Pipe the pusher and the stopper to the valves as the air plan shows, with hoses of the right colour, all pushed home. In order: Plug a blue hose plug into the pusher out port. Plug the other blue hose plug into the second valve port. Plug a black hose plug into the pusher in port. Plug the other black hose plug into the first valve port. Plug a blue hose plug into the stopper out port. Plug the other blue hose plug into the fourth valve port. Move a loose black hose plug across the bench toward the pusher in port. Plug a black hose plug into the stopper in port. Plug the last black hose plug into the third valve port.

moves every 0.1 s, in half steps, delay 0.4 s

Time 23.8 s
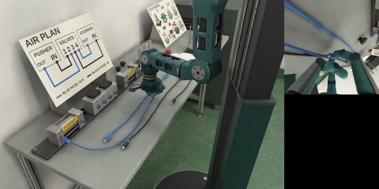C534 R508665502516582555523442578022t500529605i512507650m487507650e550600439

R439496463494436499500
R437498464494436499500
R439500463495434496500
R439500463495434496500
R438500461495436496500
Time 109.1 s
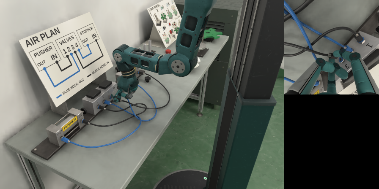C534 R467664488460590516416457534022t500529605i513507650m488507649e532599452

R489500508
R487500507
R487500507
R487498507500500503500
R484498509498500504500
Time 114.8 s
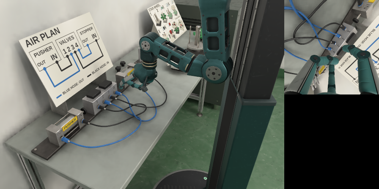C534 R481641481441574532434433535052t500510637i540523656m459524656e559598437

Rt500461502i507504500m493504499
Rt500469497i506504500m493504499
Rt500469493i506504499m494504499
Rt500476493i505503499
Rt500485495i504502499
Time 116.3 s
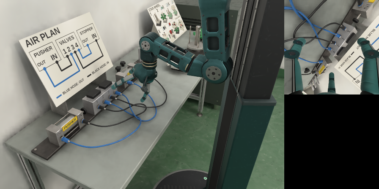C534 R481641481441574532434433535147t500416652i573542653m427542653e559598437

hold
hold
hold
hold
hold
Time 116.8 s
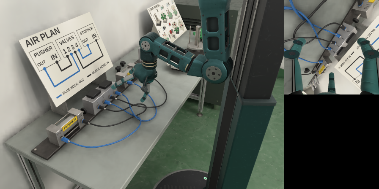C534 R481641481441574532434433535147t500416652i573542653m427542653e559598437

done
